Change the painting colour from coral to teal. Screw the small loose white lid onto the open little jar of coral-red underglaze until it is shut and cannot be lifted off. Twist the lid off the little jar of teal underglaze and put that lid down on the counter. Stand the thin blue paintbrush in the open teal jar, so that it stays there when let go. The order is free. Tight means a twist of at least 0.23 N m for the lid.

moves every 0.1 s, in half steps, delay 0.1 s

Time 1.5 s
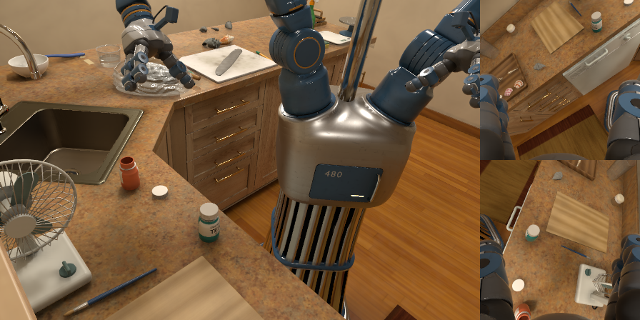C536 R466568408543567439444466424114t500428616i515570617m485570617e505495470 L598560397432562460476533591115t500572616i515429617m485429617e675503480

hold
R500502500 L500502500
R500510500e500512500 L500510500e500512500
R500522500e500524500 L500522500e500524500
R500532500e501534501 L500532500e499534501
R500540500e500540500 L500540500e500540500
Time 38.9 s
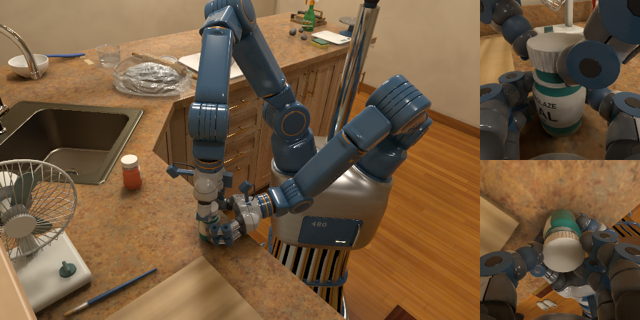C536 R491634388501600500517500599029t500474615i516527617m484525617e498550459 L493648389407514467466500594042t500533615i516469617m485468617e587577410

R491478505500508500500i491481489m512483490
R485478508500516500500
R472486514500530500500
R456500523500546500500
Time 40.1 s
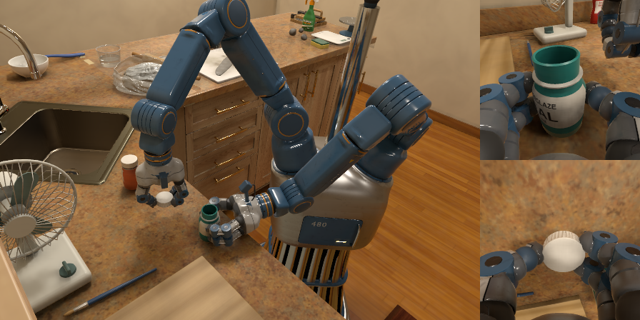C536 R461644403500600500594500534029t500474615i516527616m484525617e494552463 L493648389407514467466500594042t500532615i515469617m485468617e587577410

R491542505500512500500
R497532503
R500520500
R501510501
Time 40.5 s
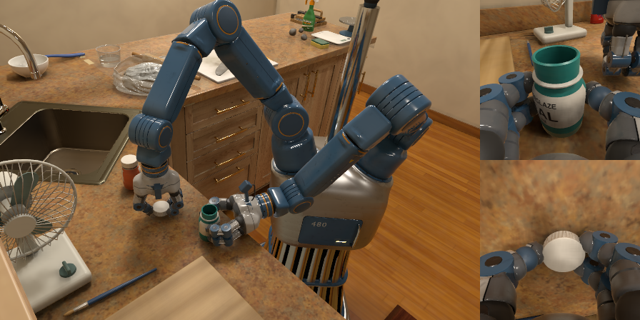C536 R459652404500600500596500527029t500474615i516527616m484525617e489556462 L493648389407514467466500594042t500532615i515469617m485468617e587577410

R501504501i489481489e494504505
hold
hold
hold
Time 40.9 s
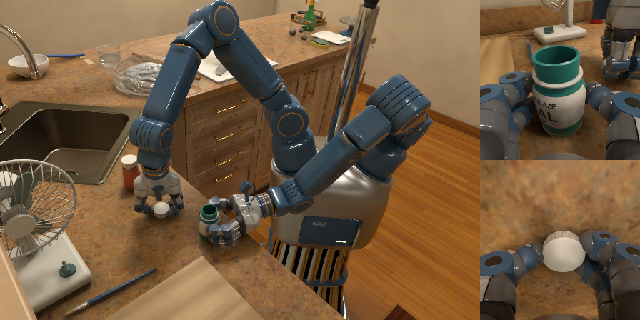C536 R459653404500600500596500527029t500474615i516527616m484525617e488557462 L493648389407514467466500594042t500532615i515469617m485468617e587577410

hold
hold
R500500500
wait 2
R500500500t500520489i491484492m511487493
Rt500514495i491488495m512490495
Rt500495505i494502503m509506503
Rt500470506i498523505m502525505
Rt500457500i499536502m500538502
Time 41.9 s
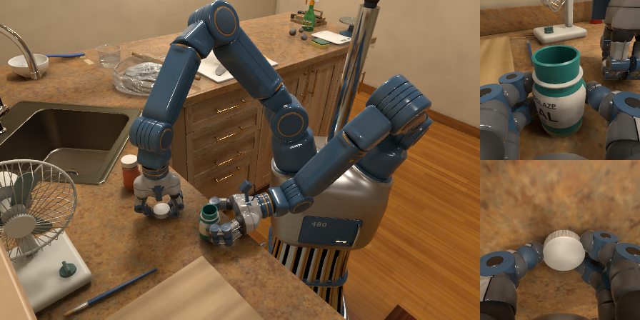C536 R459653404500600500596500527034t500473617i515530618m486528619e487557462 L493648390407514467466500594042t500532615i515469617m485468617e587577410

Rt500463499i501537498m497534499
Rt500476495i501521498m498525497
Ri501514496m499518495
Rt500493497m499514495
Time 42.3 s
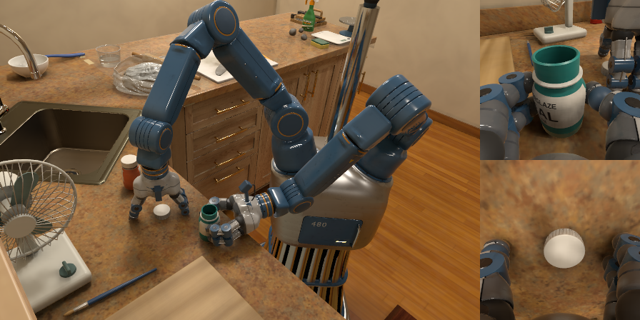C536 R459653404500600500596500527106t500434618i515564620m485562620e487557462 L493648390407514467466500594042t500532615i515469617m485468617e587577410

Rt500496498i500503498m499506497 Lt500481491i498516494m502515494
R500492500t500505499i500495499m500494499 Lt500492497i499506498m501506498
R500480500t500511499i500490499m500488500 Lt500501500i500500501m500500501
R500466494500504500500t500511499i500490499m500488500 Lt500501500i500499500m500499500
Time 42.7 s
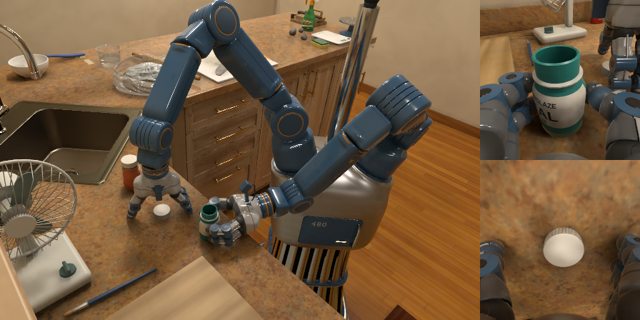C536 R459652404500600500596500527110t500433617i515565618m485566618e488557462 L493648390407514467466500594043t500533615i515468617m485468617e587577410

R499456484500512500500t500510499i500490499m500489500 Lt500501500i500499500m500499500
R498456464500526500500t500511500i500490500m500489500 Lt500502500i499498500m500498500
R494462443500540500500t500512499i500489499m500488499 L500498500t500505500i499494500m500495500
R493474420500556500500t500512497i500488497m500489497 L504496502t500512500i499487499m500488500
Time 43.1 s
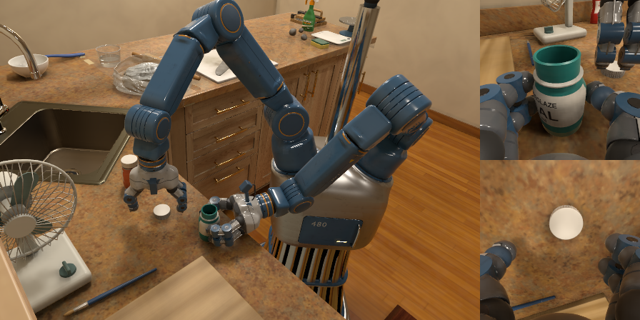C536 R459643398500600500599500513084t500446616i515553618m485553618e490555461 L493648390407514467466500594048t500536615i515466618m485465617e587577410

R492484405500570500500t500511495i500488495m500488495 L514492506t500514500i500486499m500487500
R491490398500574500500t500513493i500487493m500487493 L531486510t500510500i500490500m500490500
R491492398500576500500t500512494i500487494m500487494 L547480514500502500500t500505500
R494492401500574500500t500512496i500488496m500488496 L563472516499504499500
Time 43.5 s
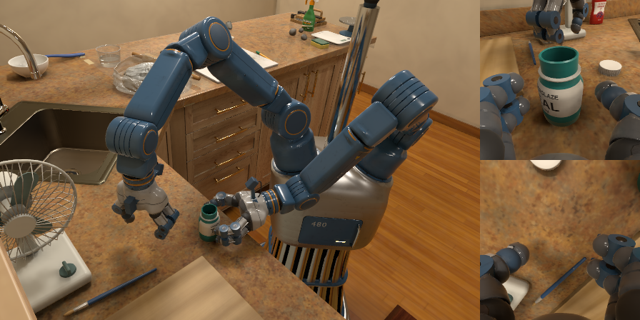C536 R457640377500600500592500462055t500460611i515539612m485538612e484564449 L498646391407514467466500594072t500548616i515454617m485454617e589574410

R494492406499568501500t500504499i500497499m500497499 L573468515500508497500
R495494426499554501500t500499499i500501499m500498499 L577466508502514496500e575454505
R496496447499540501500t500503500i500497500m500497500 L576466501502518496500e583458506
R496496471499522501500t500507497i500495498m500495498 L571470498500520494500e585466504
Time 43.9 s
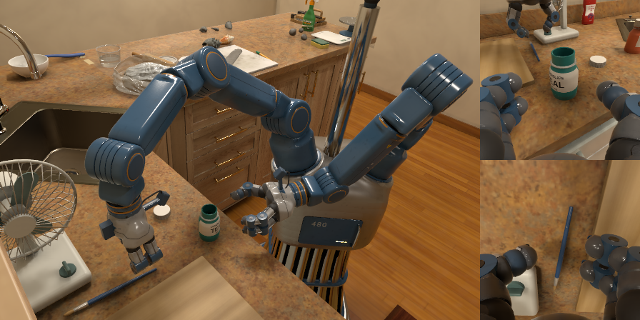C536 R455638358500600500563500422043t500466608i515533610m485531610e484577429 L516638393404517476475500597074t500549616i515453618m485453617e607563411

R498498489500508500500t500502500i500498500m500498500 L563474495500520494500e578474505
Rt500503499i500498499m500497499 L547478495502514496500e556482506
Rt500500501i500499501m500500501 L530488497502510496500
R500498500499500501500i500499500 L513494499
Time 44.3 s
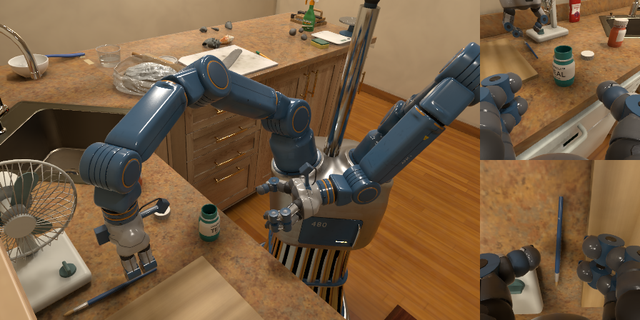C536 R455638356501600500560500420036t500470607i515530609m485528609e484578427 L526634393403520486485500599074t500549616i515453618m485453617e618559412

hold
hold
R500500503
hold
hold
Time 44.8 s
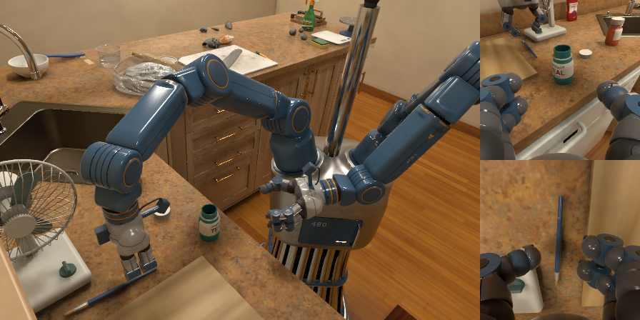C536 R455638356500600500560500420036t500470608i515529609m485529610e484577428 L527634392403521487487500599074t500549616i515453618m485453617e621558412

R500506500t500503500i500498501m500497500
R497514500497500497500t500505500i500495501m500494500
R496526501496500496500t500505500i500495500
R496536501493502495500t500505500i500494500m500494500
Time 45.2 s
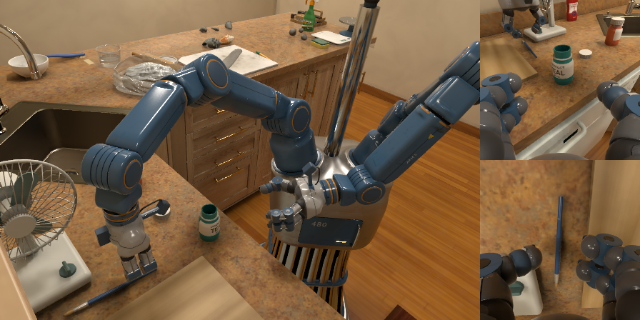C536 R455640356501600499560499420032t500472608i515528610m485527610e484578428 L527634392403521487487500599074t500549616i515453618m485453617e621558412

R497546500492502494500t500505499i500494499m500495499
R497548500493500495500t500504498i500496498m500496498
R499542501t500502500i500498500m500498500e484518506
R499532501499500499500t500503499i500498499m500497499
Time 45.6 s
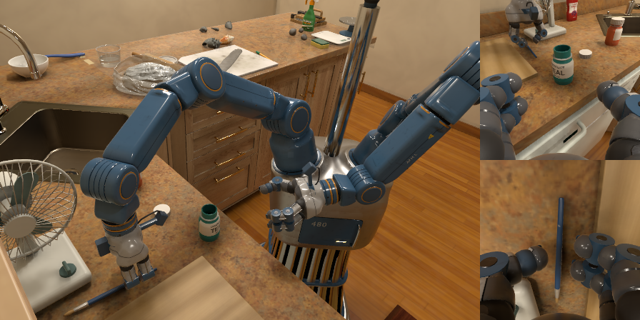C536 R454649356504600494559493420021t500478608i515522609m485521609e481580429 L527634392403521487487500599074t500549616i515453618m485453617e621558412

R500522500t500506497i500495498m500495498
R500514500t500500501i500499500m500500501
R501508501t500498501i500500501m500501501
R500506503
